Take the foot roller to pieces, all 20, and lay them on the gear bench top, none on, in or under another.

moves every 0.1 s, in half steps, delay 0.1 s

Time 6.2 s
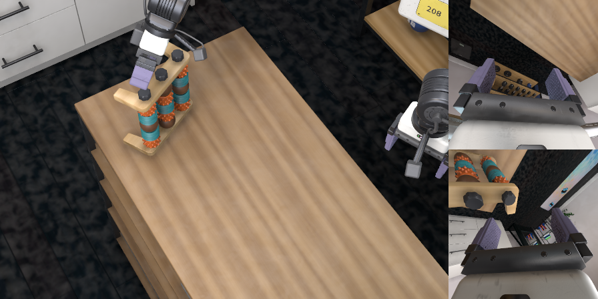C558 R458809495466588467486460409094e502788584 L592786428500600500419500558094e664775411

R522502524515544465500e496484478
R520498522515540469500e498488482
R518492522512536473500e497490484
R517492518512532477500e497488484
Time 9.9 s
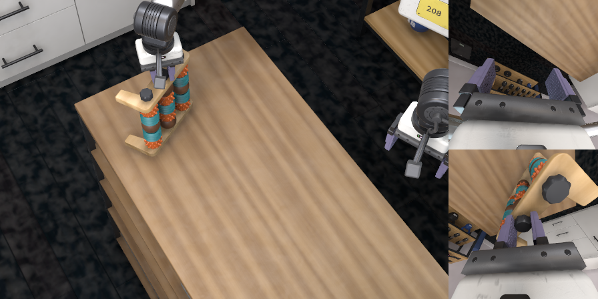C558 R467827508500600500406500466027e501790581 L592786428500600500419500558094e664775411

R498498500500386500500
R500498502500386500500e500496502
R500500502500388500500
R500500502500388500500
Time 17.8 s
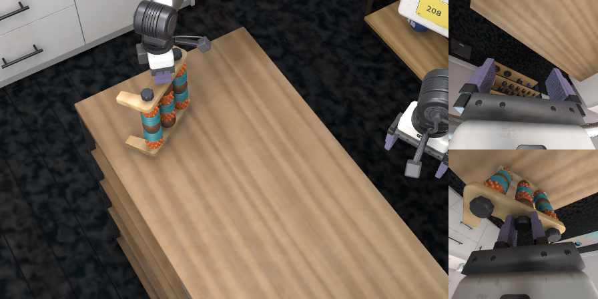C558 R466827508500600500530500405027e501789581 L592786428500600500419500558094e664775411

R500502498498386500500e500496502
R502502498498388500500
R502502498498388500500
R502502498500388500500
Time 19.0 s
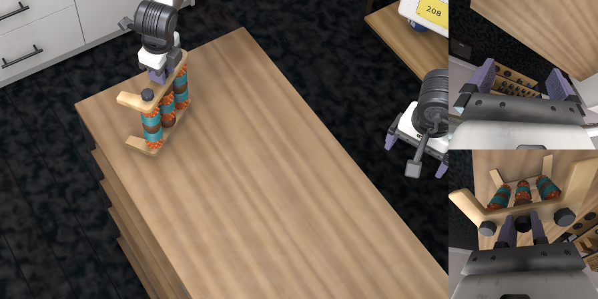C558 R466827508500600500538500593027e501788581 L592786428500600500419500558094e664775411

R500502500500388498500
R502502500500388500500
R502502500500394500500
R502502500500432500500
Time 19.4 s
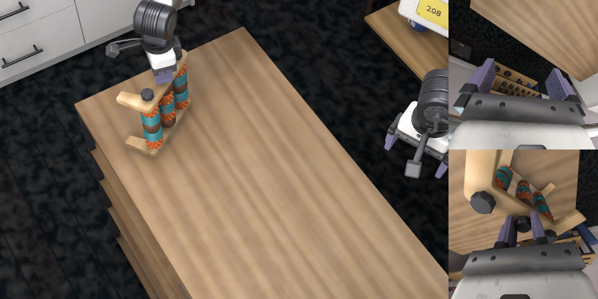C558 R466827508500600500459500591027e501787581 L592786428500600500419500558094e664775411

hold
R502502500500496500500
hold
R500502500500500500515
R500502500500500500513
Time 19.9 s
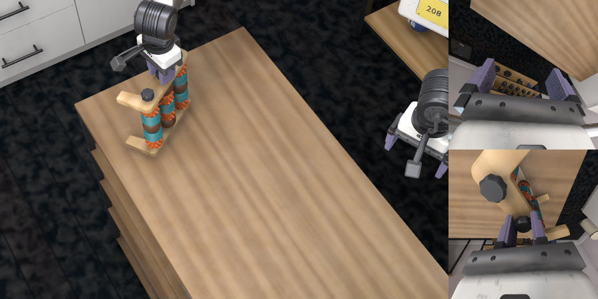C558 R466827508500600500433500575027e501787581 L592786428500600500419500558094e664775411

hold
hold
hold
hold
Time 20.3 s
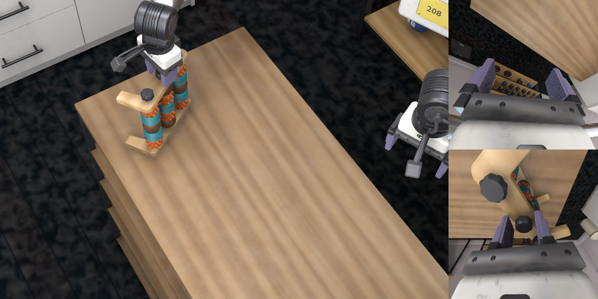C558 R467827508500600500433500574040e501787581 L592786428500600500419500558094e664775411

R500498500500508500500
R500500500500544500500
R500500500500586500500
R500500500500608500500e500500500
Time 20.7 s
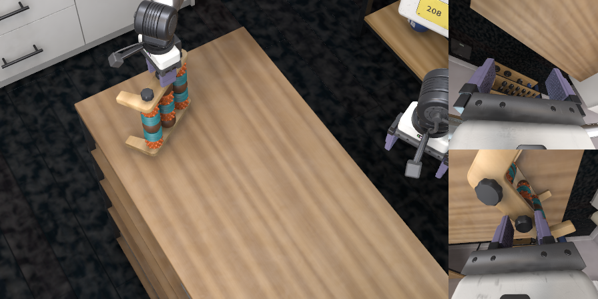C558 R467827508500600500451500587040e501787581 L592786428500600500419500558094e664775411

R500500500500612500500
R500500500500612500500
R500500500500612500500
R500500500500612500500e500494502
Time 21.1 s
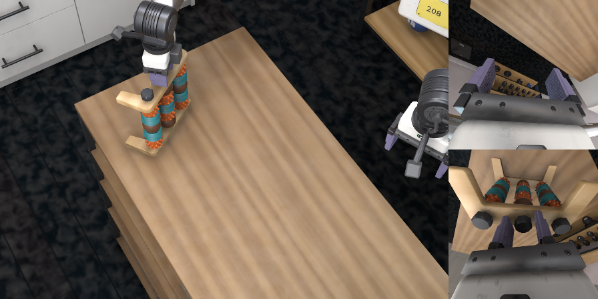C558 R467827508500600500529500596040e501788581 L592786428500600500419500558094e664775411

R500500500500612500500
R500498500500612500500
R500500500500612500500
R500502500500612500500
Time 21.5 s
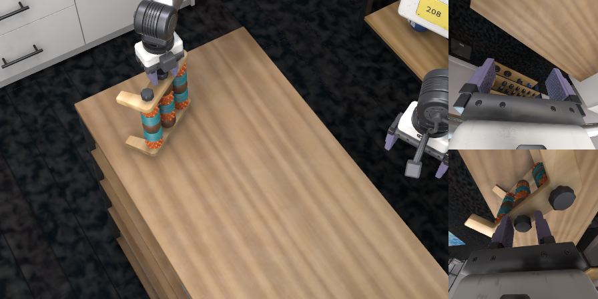C558 R467827508500600500589500545040e501787581 L592786428500600500419500558094e664775411

R500500500500612500500
R500498500500612500500
R500500500500612500500e500498500
R500502500500612500500
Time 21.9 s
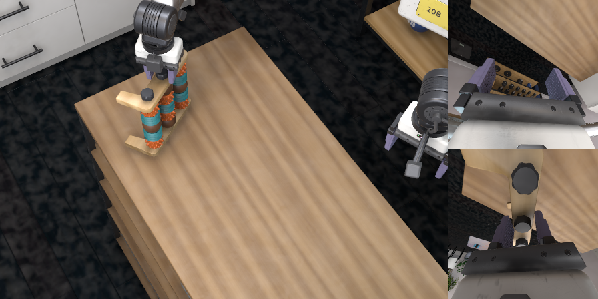C558 R467827508500600500594500466040e501789581 L592786428500600500419500558094e664775411

R500500500500612500500
R500500500500612500500
R500498500500612500500
R500500500500612500500e500494502
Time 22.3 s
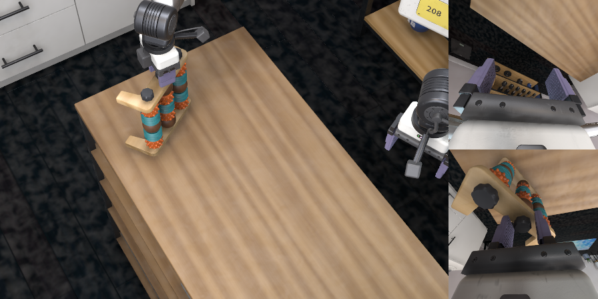C558 R467827508500600500540500408040e501789581 L592786428500600500419500558094e664775411

R500502500500614500500
R500500500500612500500
R500500500500612500500
R500500500500612500500
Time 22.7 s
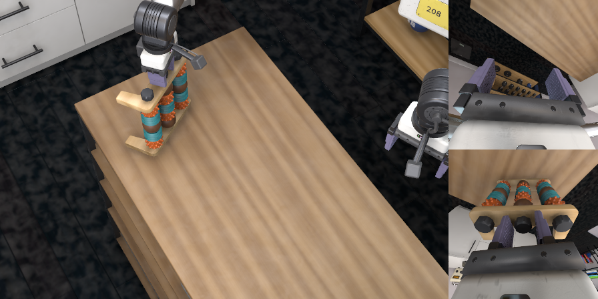C558 R467827508500600500460500408040e501789581 L592786428500600500419500558094e664775411

R500500500500612500500
R500500500500612500500
R500500500500606500500e502498504
R500500500500566500500
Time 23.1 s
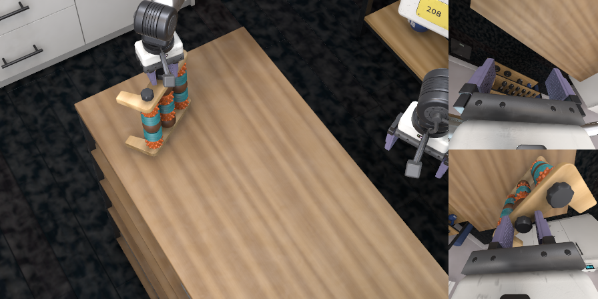C558 R467827508500600500406500466040e501790581 L592786428500600500419500558094e664775411

R500500500500526500500
hold
R500500500500500500476
hold
hold
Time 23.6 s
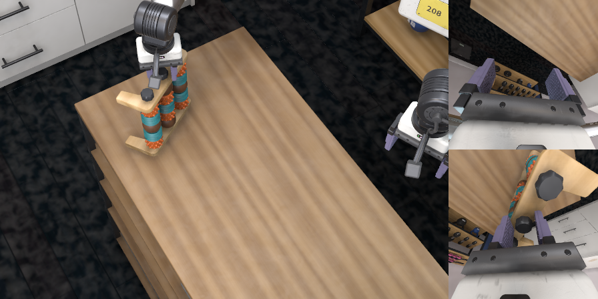C558 R467827508500600500401500486040e501789581 L592786428500600500419500558094e664775411

hold
hold
hold
R502500500500492500500
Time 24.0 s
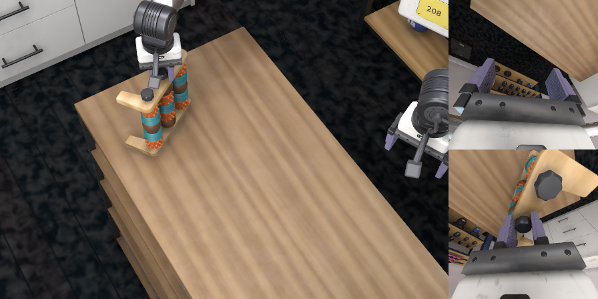C558 R466827508500600500401500486028e501789581 L592786428500600500419500558094e664775411

R502500500500454500500
R500500500500412500500
R500500500500392500500
R500500500500388500500
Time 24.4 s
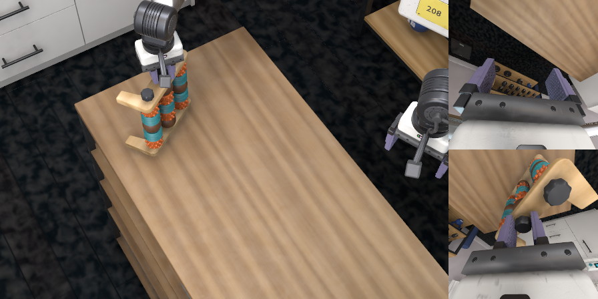C558 R466827508500600500411500455028e501789581 L592786428500600500419500558094e664775411

R500500500500388500500e500494502
R500500500500388500500
R500500500500388500500
R500500500500388500500
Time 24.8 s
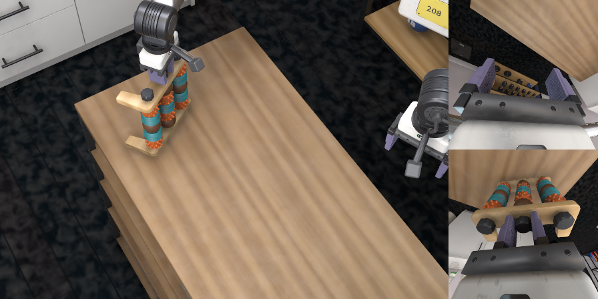C558 R466827508500600500471500404028e501789581 L592786428500600500419500558094e664775411

R500500498500386500500
R500500498500388500500e500492502
R500500498500388500500
R500500498500388498500
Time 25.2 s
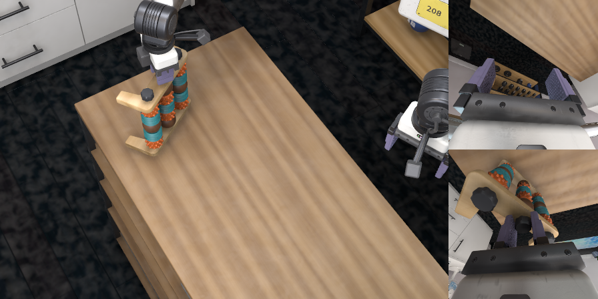C558 R467827508500600500550500413028e501788581 L592786428500600500419500558094e664775411

R500500498500388498500
R500500498498386500500
R500500498498386500500
R502500498500388500500
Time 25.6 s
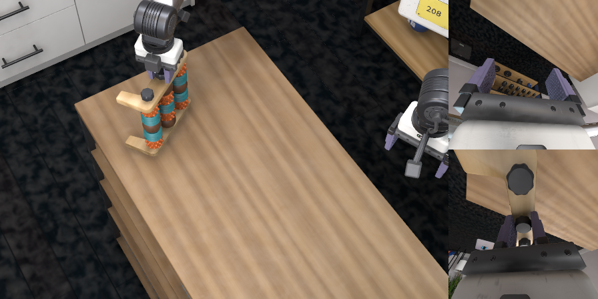C558 R466827508500600500597500477028e501788581 L592786428500600500419500558094e664775411

R502500498500388500500e500490502
R500500498500386500500
R500500498500388498500
R502500498500388498500
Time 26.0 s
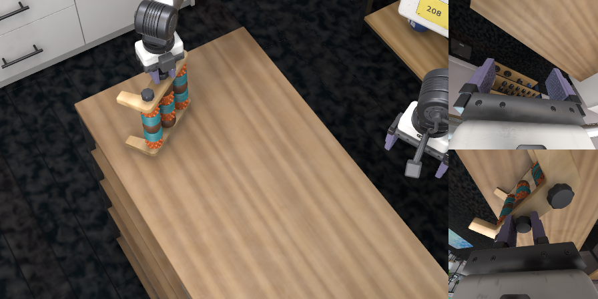C558 R466827508499600500583500555028e501787582 L592786428500600500419500558094e664775411

R502500498500388500500
R500500498500388500500
R500500500500388498500
R500500500500386498500e500496500
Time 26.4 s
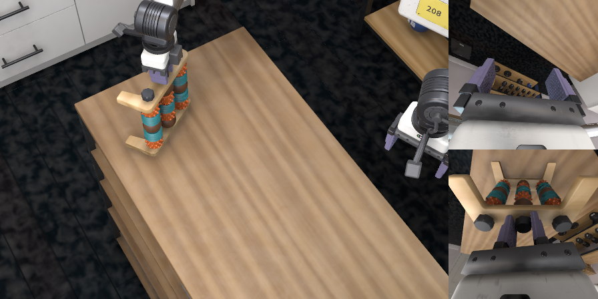C558 R466827508500600500517500598028e501788581 L592786428500600500419500558094e664775411

R500500500500386500500
R502500500500396500500
R502500500500432500500
hold
